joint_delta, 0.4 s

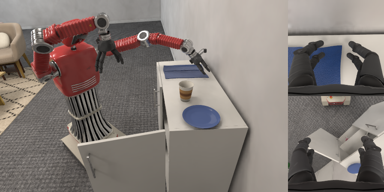R joints 154 5 -113 63 140 -99 -38, 544 -7 1069, 0 0 -100, 0 100 0, 126, tips 18 -74 147, 18 74 147, -18 74 147, -18 -74 147. L joints -50 139 37 40 105 -51 130, 773 658 860, 46 43 -78, 68 -74 -1, 64, tips 18 40 147, 18 -40 147, -18 -40 147, -18 40 147. Torso joints 209. Camera 1391 -543 1494, -62 57 -55, 70 71 -6

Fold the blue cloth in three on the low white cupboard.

R500499500499500500500500 L492495503500499516495496t500497500i500504500m500504500r500496500
